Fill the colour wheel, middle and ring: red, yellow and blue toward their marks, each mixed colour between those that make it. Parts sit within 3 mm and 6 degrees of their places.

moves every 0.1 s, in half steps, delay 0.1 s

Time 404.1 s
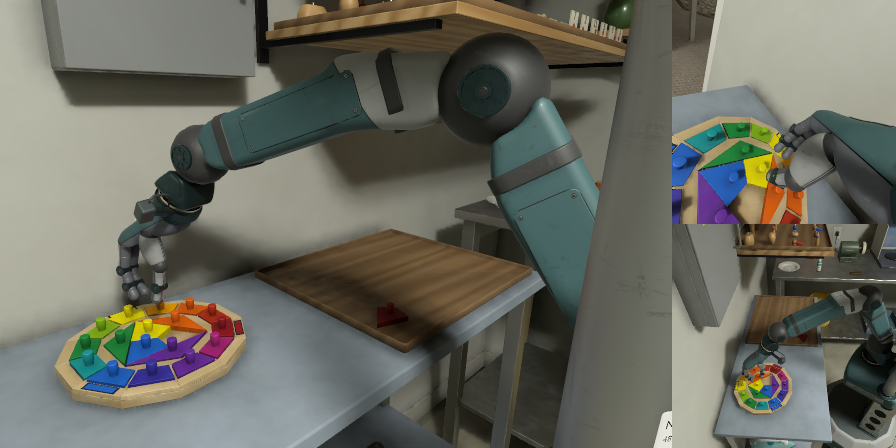C516 R432571400500600493415503552025t515527625i524566626m507566625e537497353

R600500519499510496500
R629498524500514494500
R646496528499516493500
R655496531499518493500
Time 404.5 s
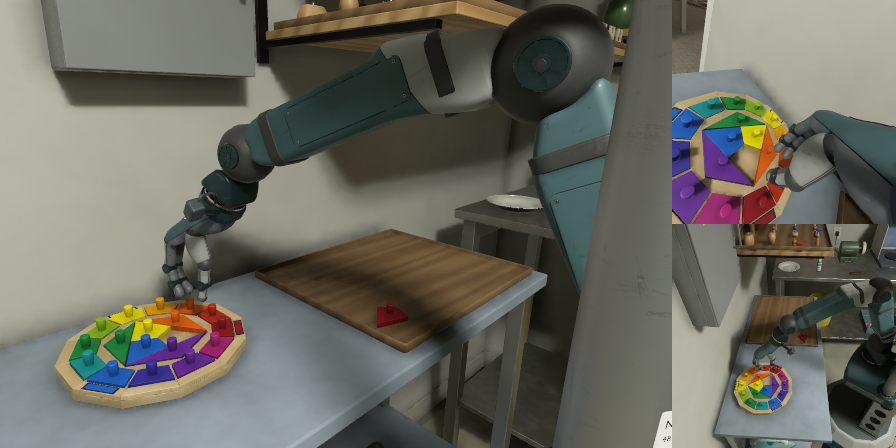C516 R454571404501600493419505558025t515527625i524566626m507566625e553491348

R660496531499520493500
R660496531499524493500
R659498532497526491500
R659502535497528491500
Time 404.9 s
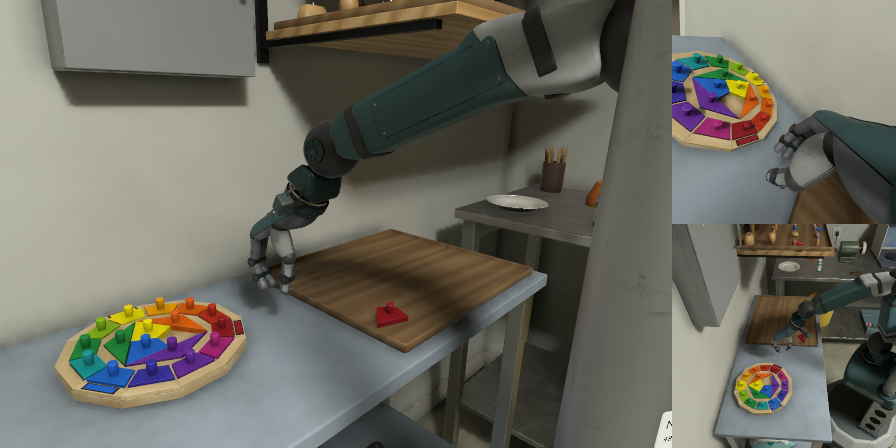C516 R481570409504600493427508568025t515527625i524566626m507566625e566488341

R657504539497530491500
R644502538496530493500
R625502531497528494500
R592502526499520496500
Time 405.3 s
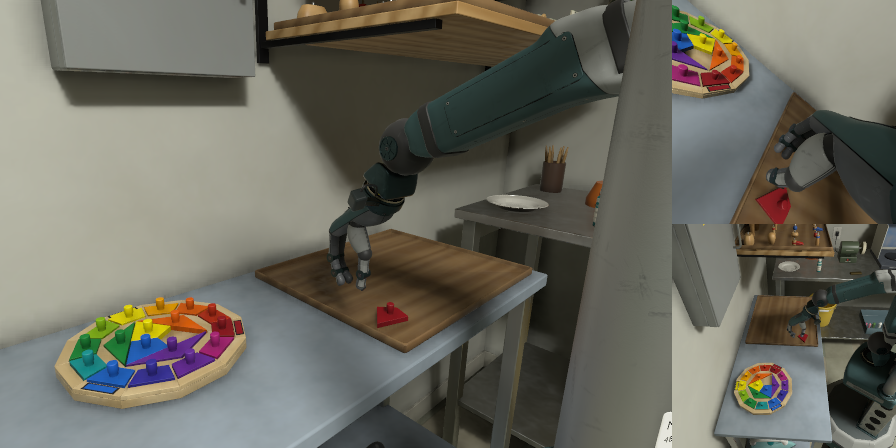C516 R513570415506599489445512583025t515527625i524566626m507566625e577488329

R563502521499514496500
R533502515
hold
hold
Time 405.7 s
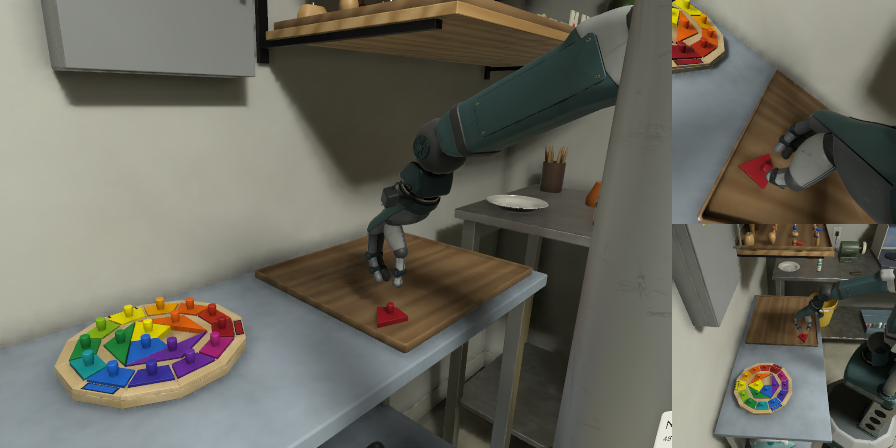C516 R524571418506599488453514587025t515527625i524566626m507566625e577488327

hold
hold
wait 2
R503500500
hold
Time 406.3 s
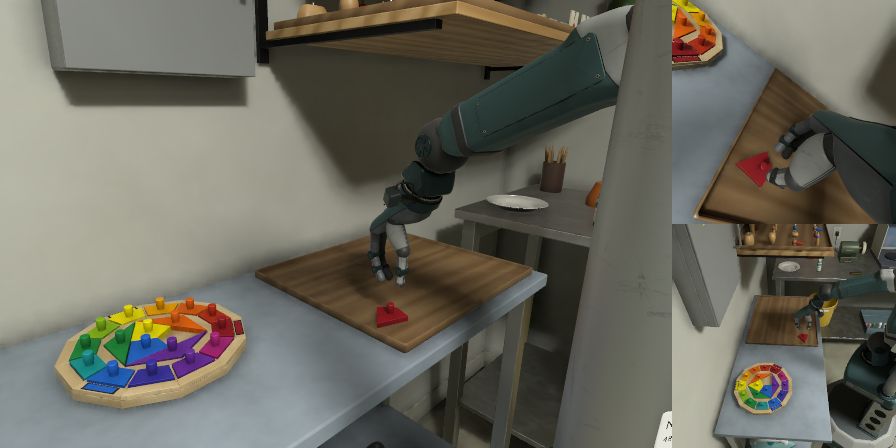C516 R524571418507599488453514587025t515527625i524566626m507566625e577488327

hold
hold
R499524499
R497546497
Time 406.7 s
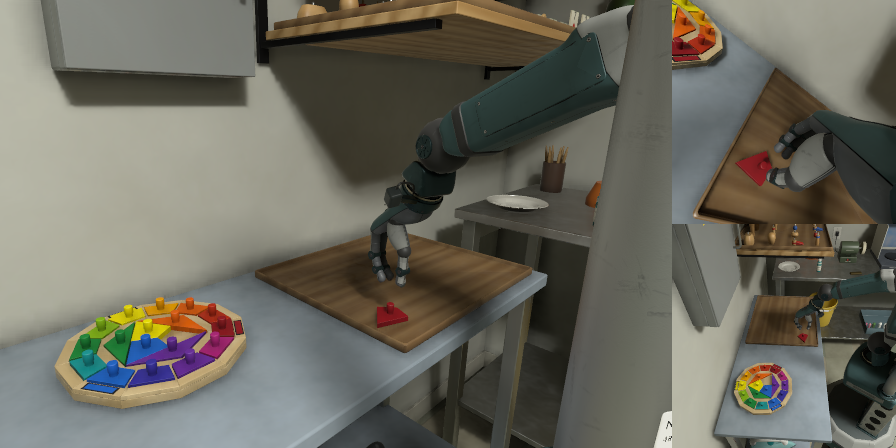C516 R525571418507599488453514587025t515527625i524566626m507566625e577488327

R496556496
R497550494
R499538496
R499526499
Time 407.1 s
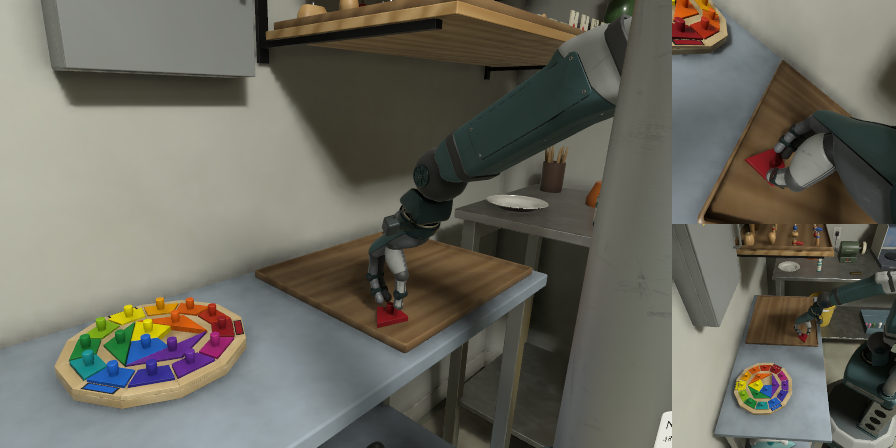C516 R524582417507599488453514587025t515527625i524566626m507566625e575487331

R499516499
hold
R500504500500500500500
Rt501507500i501495500m500496501
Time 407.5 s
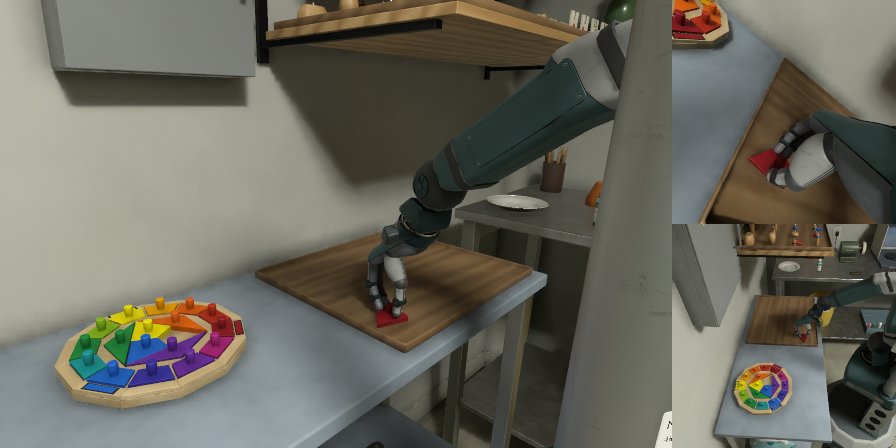C516 R524584418506599488453513587024t515527625i523565625m507566625e575487332

R501504499
Rt500507500i500495500m500495500
Rt500506500i500494500m500494500
Rt500506500i500494500m500494500
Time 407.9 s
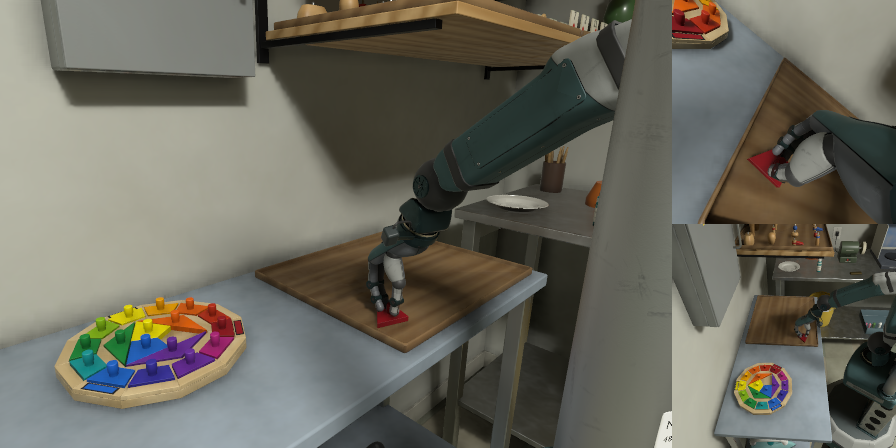C516 R524584418506599488453513587012t515534625i524560626m507561626e575487332

Rt500506500i500494500m500497500
Rt500501499i500494500m500500499
Rt500505498i499499499m499497499
R500502497t500507498i499500499m499496499
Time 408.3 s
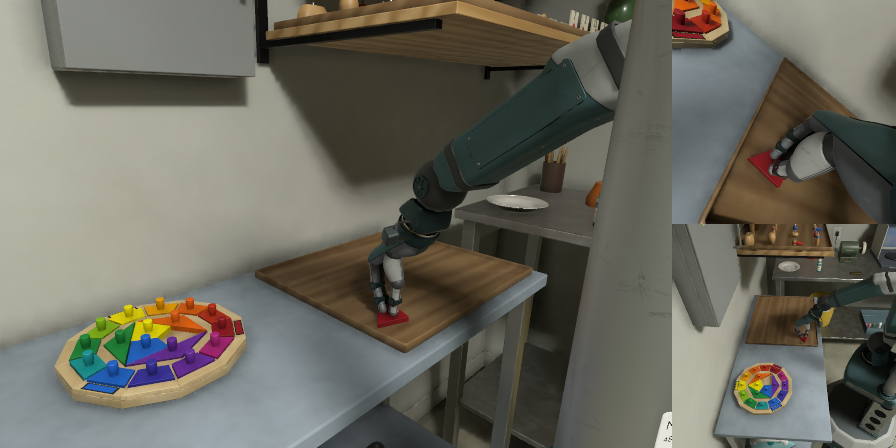C516 R524584418506599488453513587006t515536625i524553626m507560626e575487332

Rt500507498
R500500497
R500494500
R501486499
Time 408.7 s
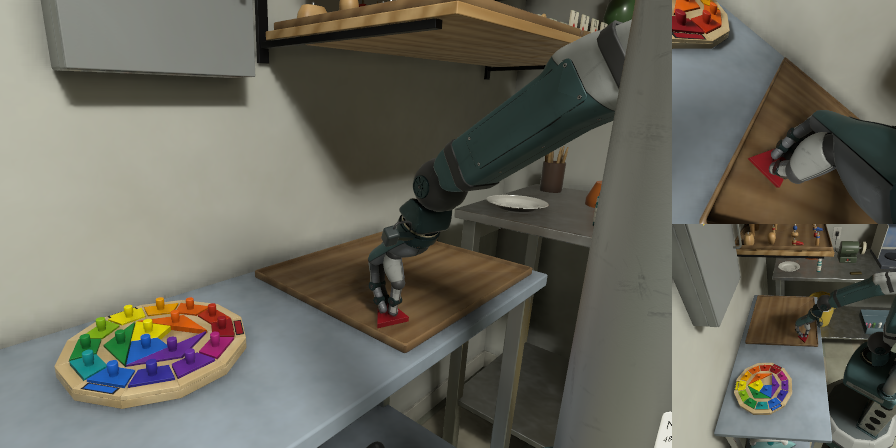C516 R524584417507599488453514587005t516537625i523554625m506559626e575487331

R501470499
R501460499
R501458501
R501464501
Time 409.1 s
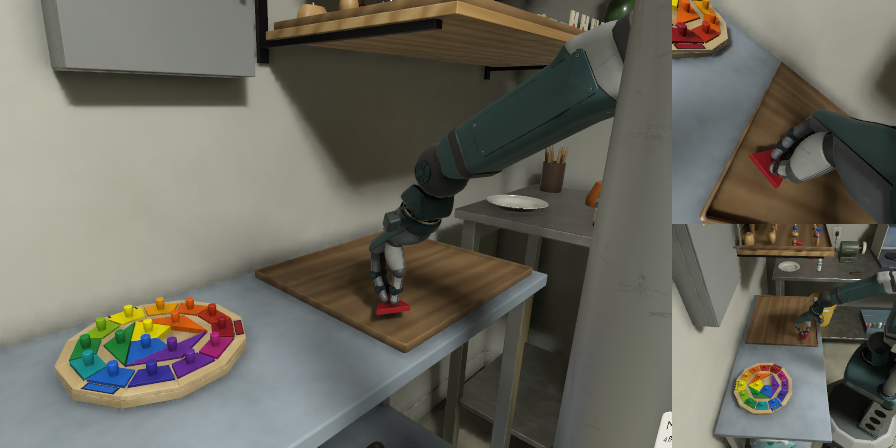C516 R524578417507599488453514587004t516538625i523554625m506560626e576488329

R501478501t499504499m500495498
hold
hold
hold
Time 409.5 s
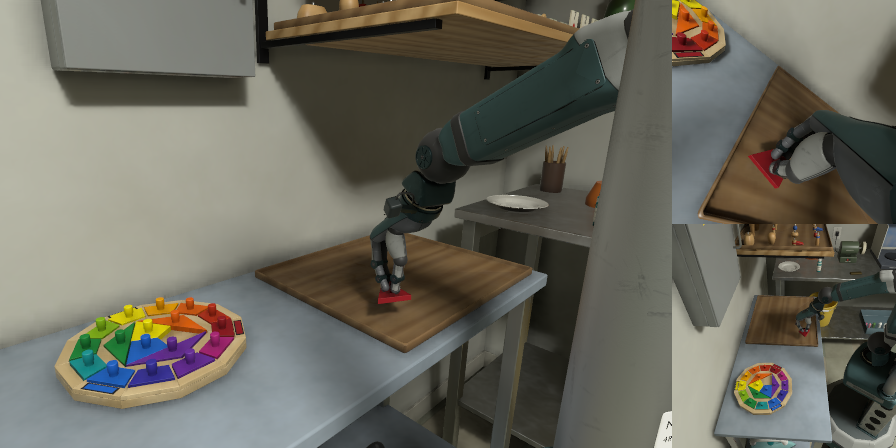C516 R524574417507599488453514587005t516537625i523554625m506560626e577488327

R500490500
R500482500499496499500
R496478501499486493500
R490482504496472484500
R483488505494450473500
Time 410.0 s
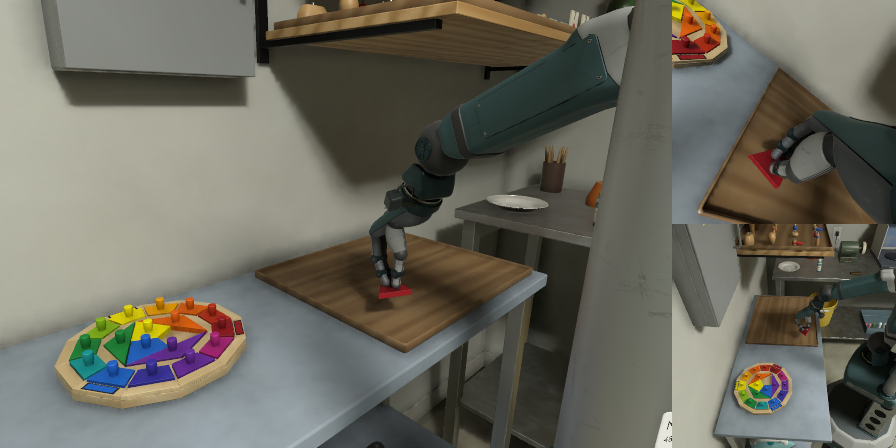C516 R524571417511599488448516584005t516537625i523554625m506560626e577488328

R480496505493430466500
R479500506491418461500
R479502504489410461500
R479504504486408464500
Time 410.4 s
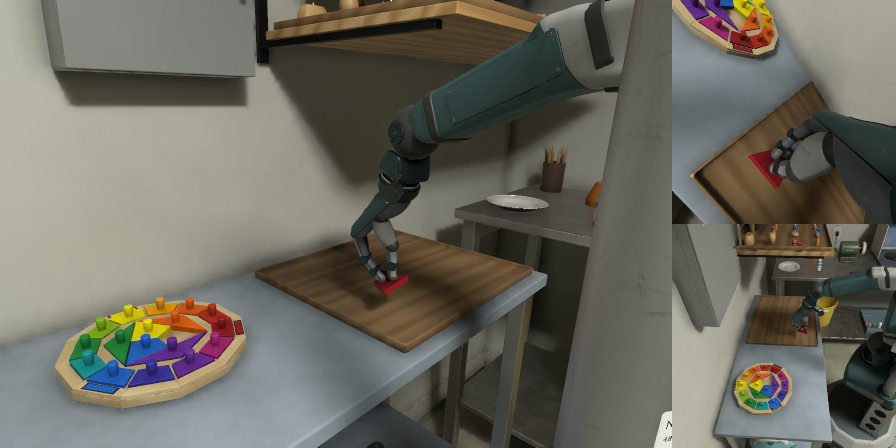C516 R521569419539592496420536549005t516537625i523554625m506560626e570487339

R479504504484406468500
R483502505483406473500
R486502505480406475500
R486500505477408478500
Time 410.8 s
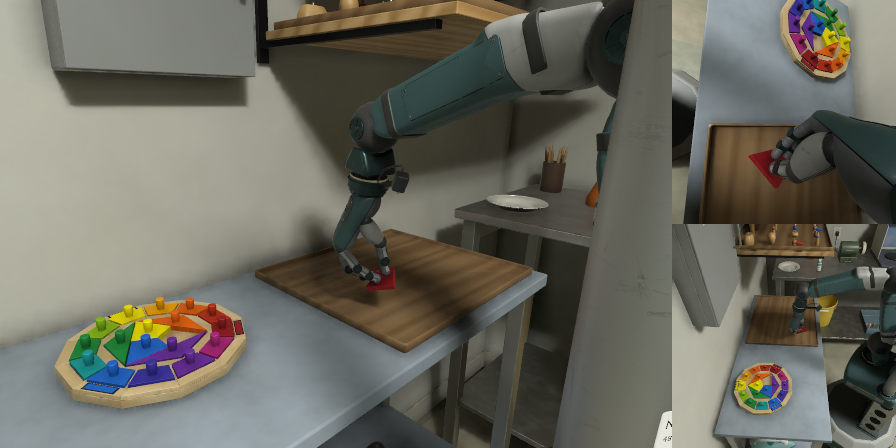C516 R518570421554582519419557488005t516537625i523554625m506560626e562489350

R484502507475410482500
R488510508476418486500
R493518507478430491500
R497530503482450495500
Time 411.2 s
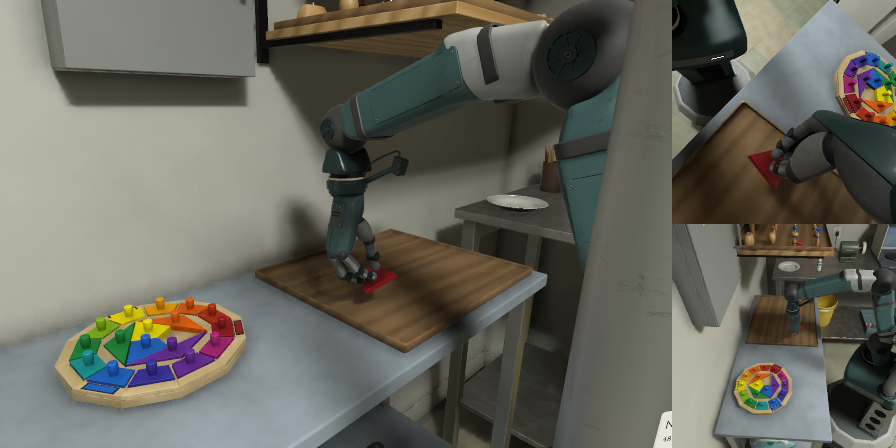C516 R515571423547580537450558436004t516537625i523554625m506559626e556492357

R499536501489468497500
R500534500
R500526500499496499500
R500522500
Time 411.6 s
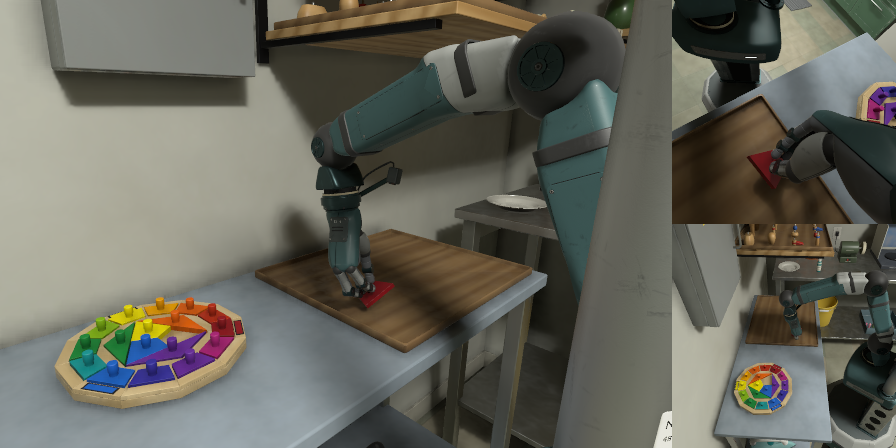C516 R515577423540582540465554424004t516537625i523554625m506559626e553493360

R500520503500500500500
R507518507500502500500
R515518513500506500500
R518520516500506500500
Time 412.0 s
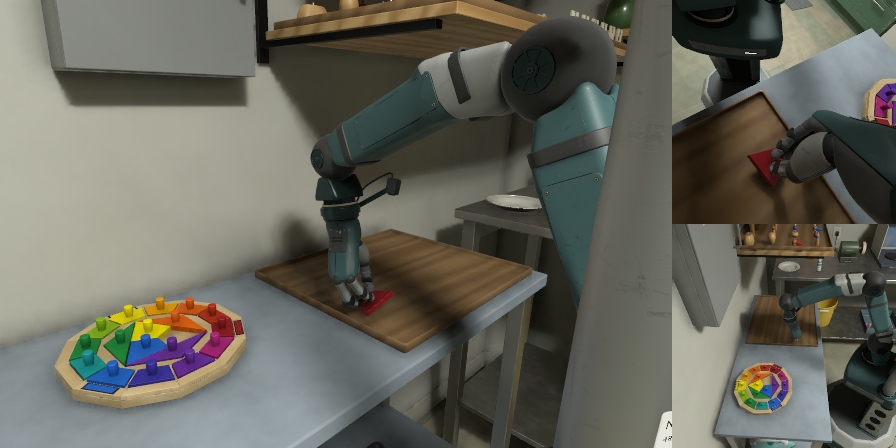C516 R515581424541582539465554424005t516536625i523554625m506558626e553494362

R515522513500506500500
R507516507
R503512503t497510497i500499500m500498500
Rt500512497
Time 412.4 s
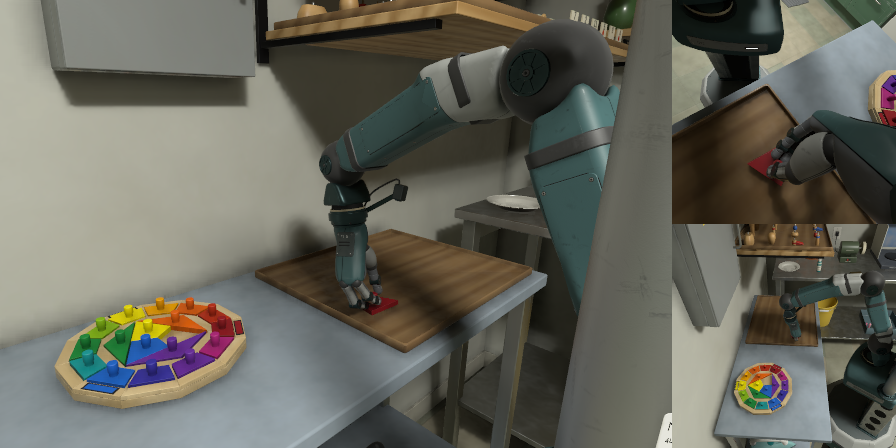C516 R518584426542582538462554425009t516531626i523554625m506556624e553494363

hold
Rt500509498
R500504500t500503499
R497498500t499499500i500502500m500502500
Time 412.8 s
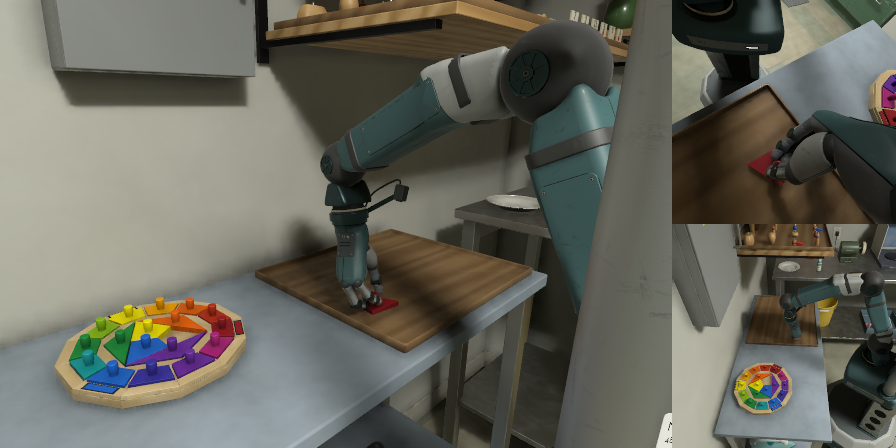C516 R518584426542582538462554425009t516531626i523553625m506555624e553494363

R499496499t499497500i500504500m500504500
R499494499t499495500i500506500m500506500
R499484499t500493499i500511501m500511501
R497476500503504500500t500497498m500508501
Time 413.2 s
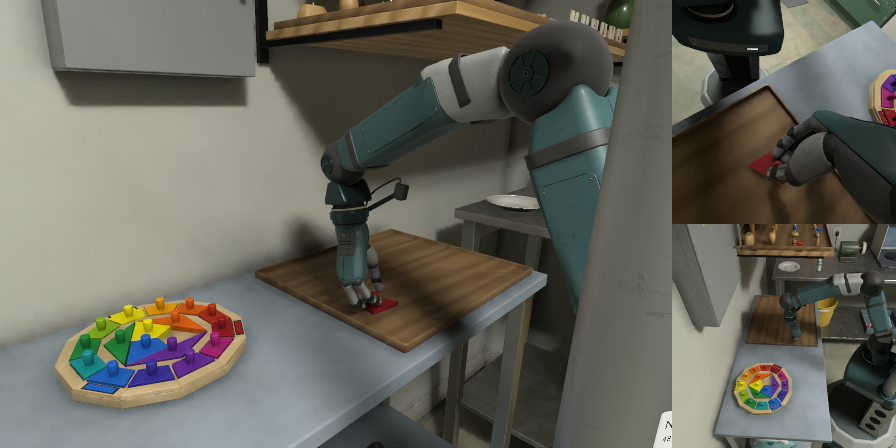C516 R518583426542582538462554425018t515527626i523558625m506561624e553494362

R499474501507516502500t500500499m500503501
R499476501513530505500t500502499
R500484503521550508500
R499494501525568512500t500502500m501500500
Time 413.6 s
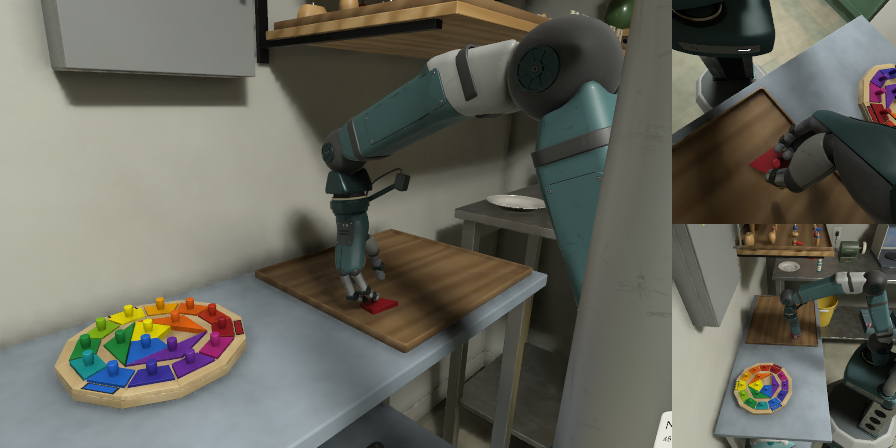C516 R518578427545581537454557432025t516525625i523565626m506566625e555493360

R500500503528582518500
R501500504526588522500m500501500
R503498506525590526500
R503498506523590531500
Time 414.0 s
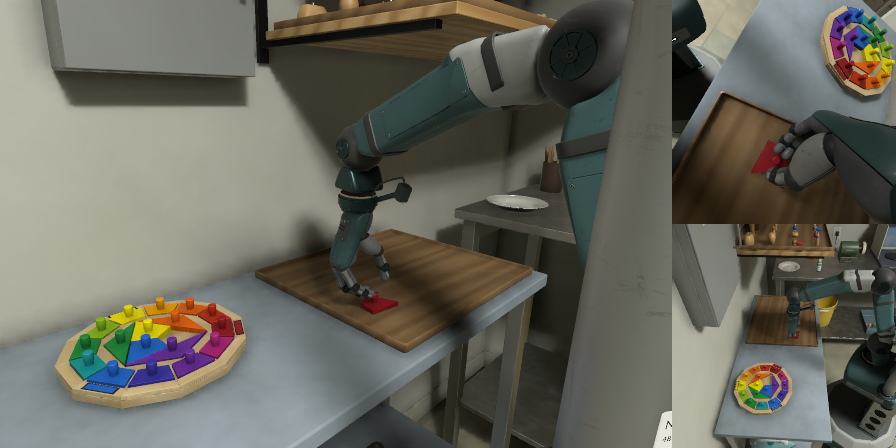C516 R518577427553582522419557485024t516527625i523566626m506566625e561490353

R501498504520592536500
R504496502518590540500
R506496503517588544500
R507496502514584547500
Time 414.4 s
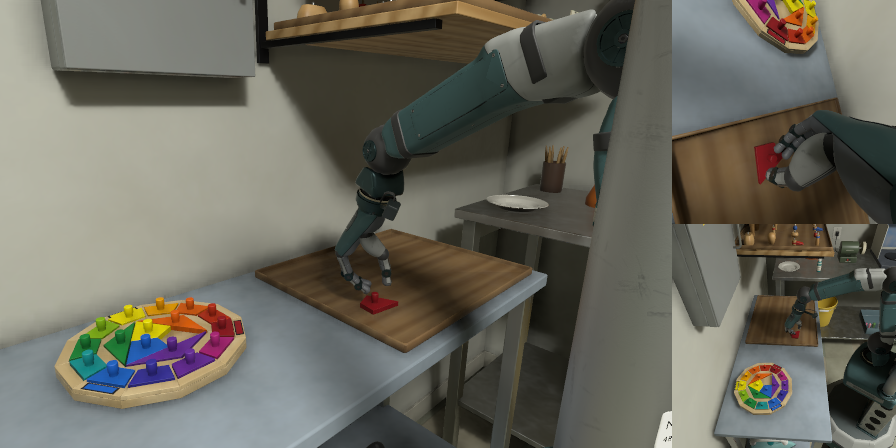C516 R519577427539592503418533546024t516527625i523566626m506567625e568488343

R507498502511578547500
R508498500508564544500
R507498502506546533500
R506500500504528521500
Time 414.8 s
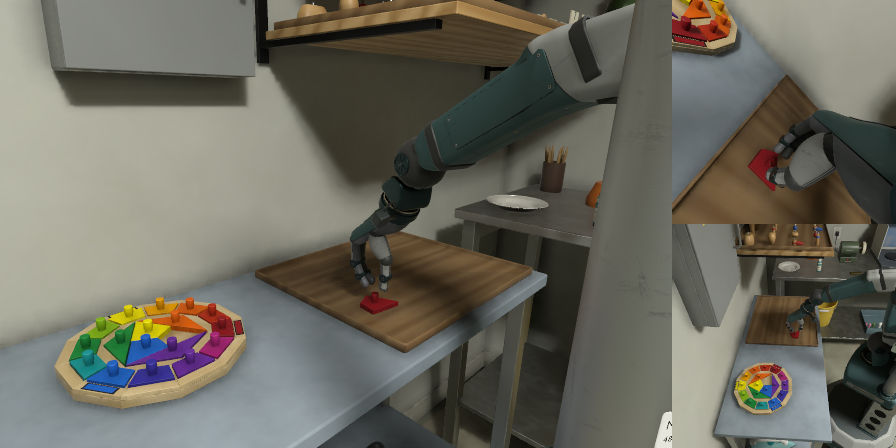C516 R519577427508600498445506584024t516527625i523566626m506567625e573487335

R503500500501514510500
R501500501
hold
hold
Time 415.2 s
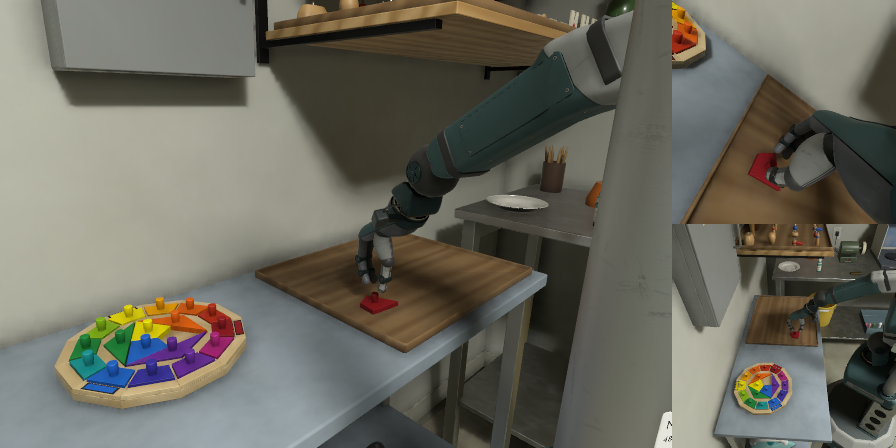C516 R519577427500600498453502588024t516527625i523566626m506567625e574487334

R504518504492500494500
R505534509482500489500
R503538509483500491500
R501528504490500495500
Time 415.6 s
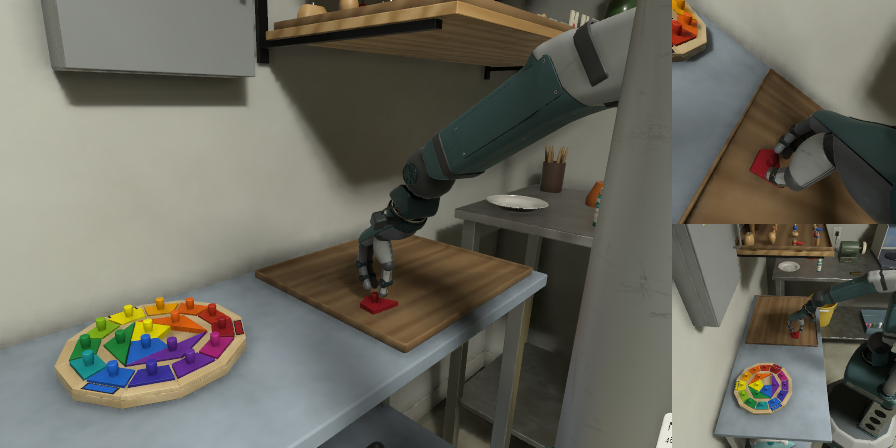C516 R520581428505599491453511588024t516527625i523566626m506567625e570487340

R501514501496500498500
hold
Ri501502500
Rt499506500i501495500m500495500
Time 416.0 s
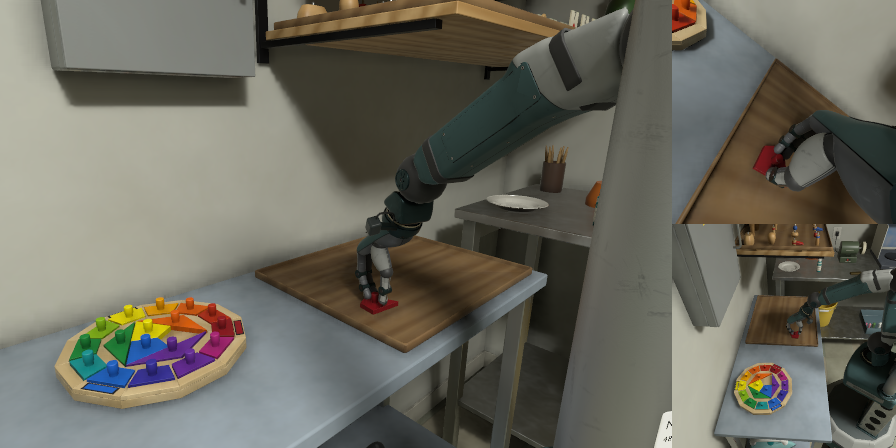C516 R520584428506599488454514588023t516527625i523565626m506567625e570488342

hold
Rt500506500i500495500m500495500
R501500499t500506500i500494500m500495500
Rt500506500i500494500m500495500
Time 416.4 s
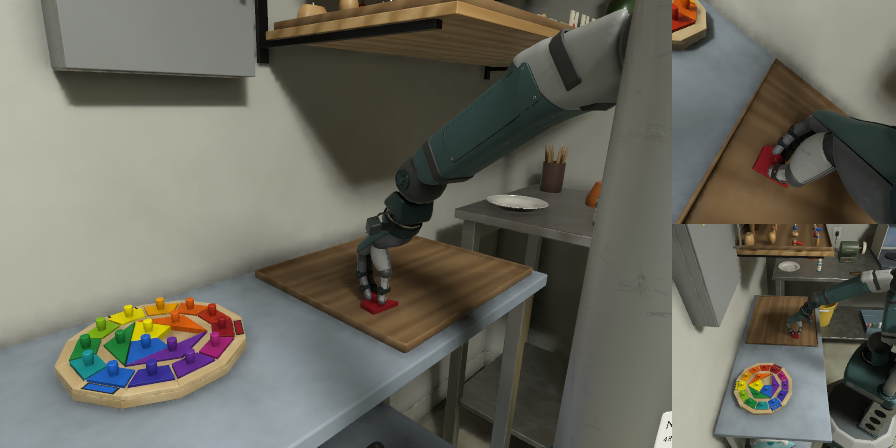C516 R520584428506599488454514588013t515533625i524560626m506562625e570488342

Rt500502500i500499500m500495500
Rt500500499m500495500
Rm500495500
R499500501m500495500
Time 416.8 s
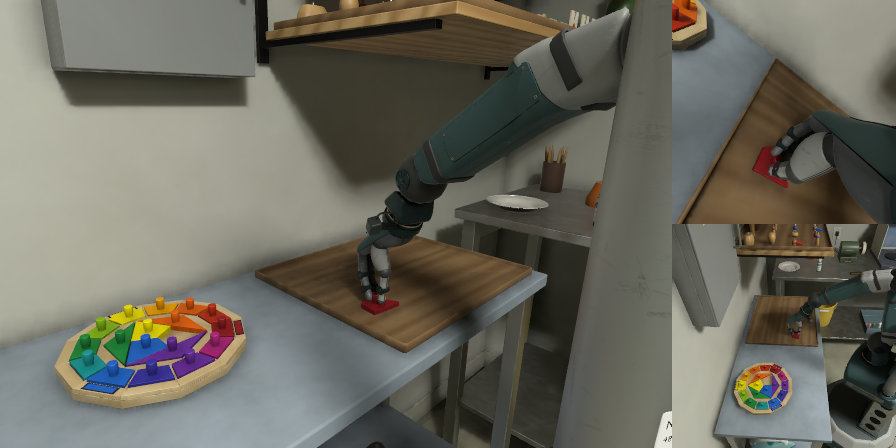C516 R520584428507599488454514588008t515534625i524559626m506555626e570488342

Rt501507499i499496499m500499499
Rm500501499
R500494500
R501484499
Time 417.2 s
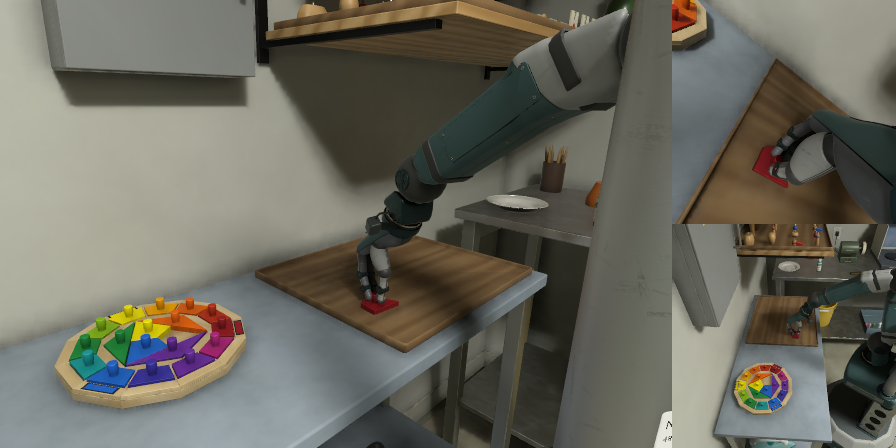C516 R520584428507599488454514588005t515536625i524558626m506554625e570488342

R500470500m500499499
R500460500
R499458501
R500462500
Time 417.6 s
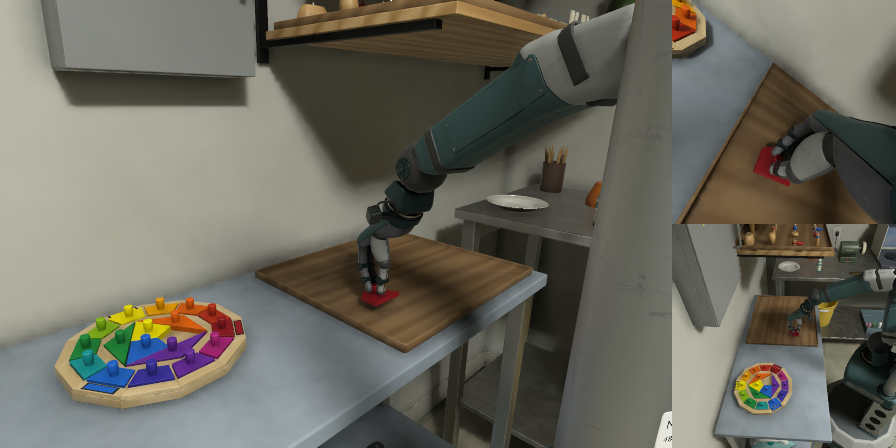C516 R519579428506599488454514588005t515537625i524559626m506554624e571487340

R500476500
R501490501
hold
R500500500
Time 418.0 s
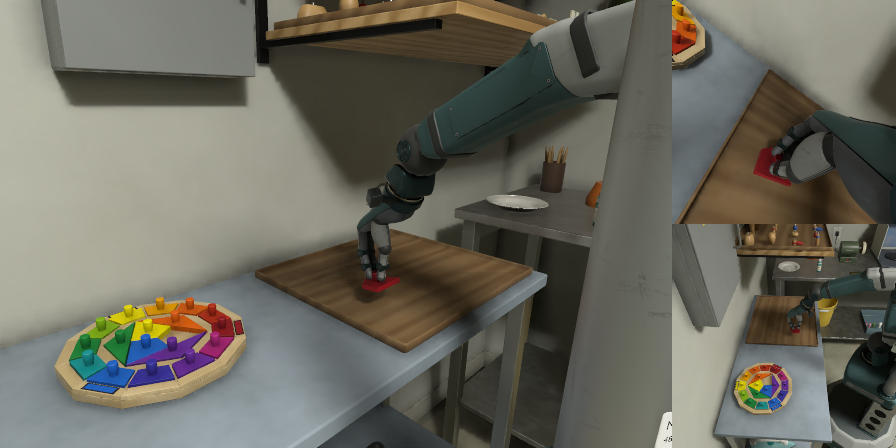C516 R520573429507599488454514588005t515537625i524559626m506554624e572487338

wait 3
R499500499
Ri499495498m500500501
hold
hold
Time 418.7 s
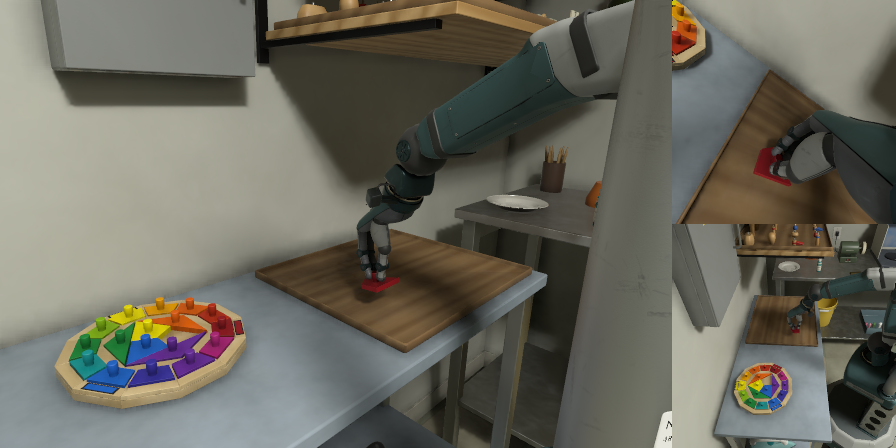C516 R519573428506599488454514588005t515537625i524558626m506554625e572487338

R501494501499504501500
R501490504498508504500
R503490506497522511500
R503496509495536518500
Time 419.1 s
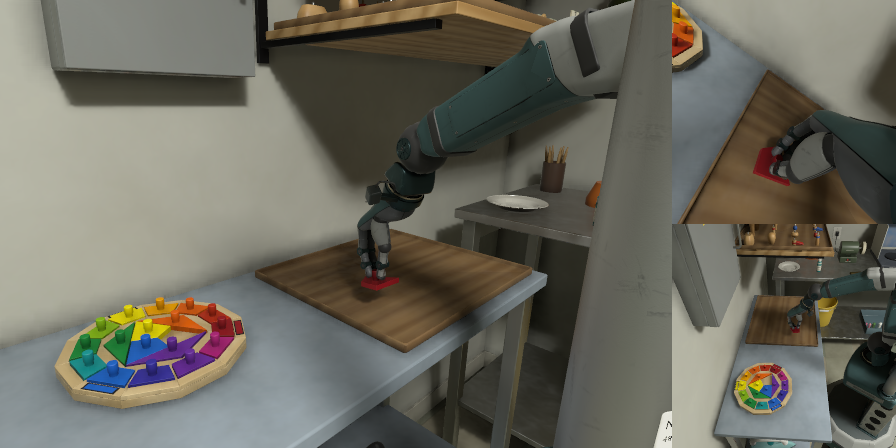C516 R519572429504599487457514589005t515537625i524558626m506554625e572487337

R504506510492546524500
R505516509492548524500
R505528506494538520500
R503536506497524514500
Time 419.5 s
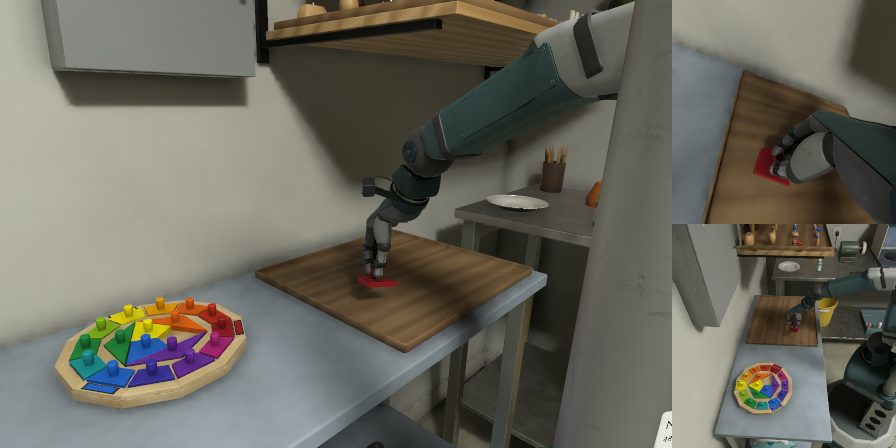C516 R519574430484597484485514598005t515537625i524558626m506554625e572487337

R501534504498512507500
R501528501
R501522499
R501520499
